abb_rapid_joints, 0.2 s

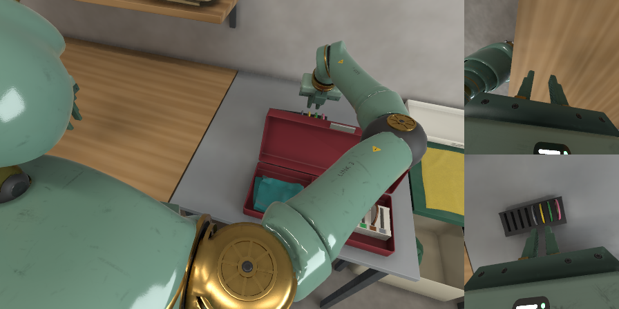R joints 104 44 -100 65 -115 76 3, 683 -367 145, 35 -2 -94, -3 -100 1, 15. L joints 83 64 -69 116 128 -122 0, 448 309 157, -1 0 -100, 100 -5 -1, 30. Torso joints 265. Base. Camera 9 -239 686, 61 12 -78, 20 -98 1
T_ROB_R: MoveAbsJ [103.6,43.9,-100.2,65.2,-115.1,76.3,3.3], vmax, fine, tool0;
T_ROB_R: g_MoveTo 14.8;
T_ROB_L: MoveAbsJ [83.3,64.0,-68.6,115.9,128.2,-122.2,-0.3], vmax, fine, tool0;
T_ROB_L: g_MoveTo 30.2;
Set_torso [265.0];
Set_base [0.0,0.0,0.0];

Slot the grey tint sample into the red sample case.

T_ROB_R: MoveAbsJ [98.9,36.8,-98.3,53.4,-112.8,71.6,-0.1], vmax, fine, tool0;
T_ROB_L: MoveAbsJ [83.4,64.0,-68.5,115.9,128.3,-122.1,-0.3], vmax, fine, tool0;
Set_base [0.3,0.2,0.0];
